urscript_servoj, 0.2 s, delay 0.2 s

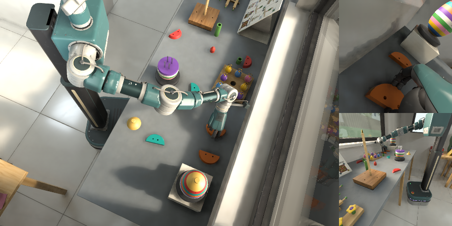R joints 73 11 -102 36 61 -97 135, 643 -227 818, -2 -10 -99, -25 -96 10, 44, tips 15 18 124, 24 77 126, 6 77 125, -10 43 56, -22 42 51. Torso joints 726. Base. Camera 384 -653 2061, 1 38 -93, 100 5 4
servoj([1.2753, 0.1992, -1.7766, 0.6284, 1.0592, -1.7011, 2.3587])
rq_move(138)
set_thumb([0.015, 0.018, 0.124])
set_index([0.024, 0.077, 0.126])
set_middle([0.006, 0.077, 0.125])
set_ring([-0.010, 0.043, 0.056])
set_little([-0.022, 0.042, 0.051])
set_torso([0.726])
set_base([0.000, 0.000, 0.0000])

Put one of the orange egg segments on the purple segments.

servoj([1.2857, 0.2224, -1.7718, 0.6813, 1.0603, -1.7216, 2.3793])
rq_move(176)
set_thumb([0.015, 0.028, 0.123])
set_index([0.024, 0.072, 0.124])
set_middle([0.006, 0.071, 0.124])
set_ring([-0.010, 0.044, 0.056])
set_base([0.000, 0.000, 0.0001])
